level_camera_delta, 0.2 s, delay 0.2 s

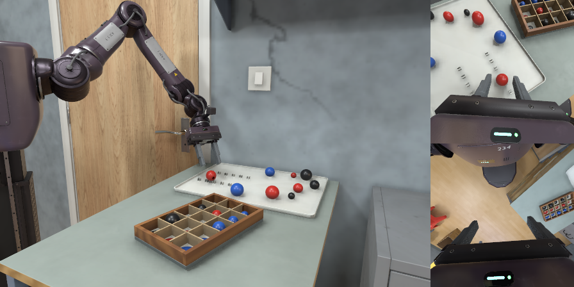R -492 -134 546, 0 100 0, 90 0 44, 110. L -14 263 950, 26 82 -50, -88 0 -47, 47. Base. Camera 336, 0 21 98, 100 -1 0

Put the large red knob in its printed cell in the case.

R500500499500500500500 L500502498500500500500 B500500500
